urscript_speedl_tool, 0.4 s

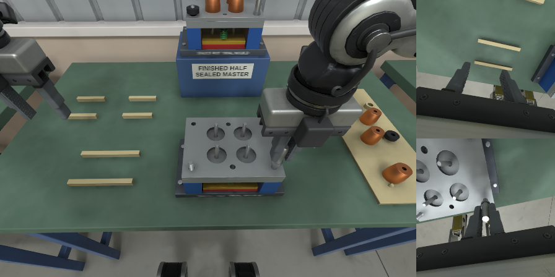R 128 277 185, 0 100 -1, 100 0 1, 13. L -299 246 255, 1 100 0, 100 -1 0, 56. Base. Head 0 52. Camera 419, 0 79 62, 100 0 0

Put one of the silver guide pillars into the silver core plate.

speedl(in_tool([0.002, 0.000, 0.046, 0.00, 0.00, 0.00]), a=5) # right
rq_move(255) # right
speedl(in_tool([0.000, 0.000, 0.000, 0.00, 0.00, 0.00]), a=5) # left
rq_move(125) # left
set_base([0.000, 0.000, 0.000])
set_head([0.00, 0.00])
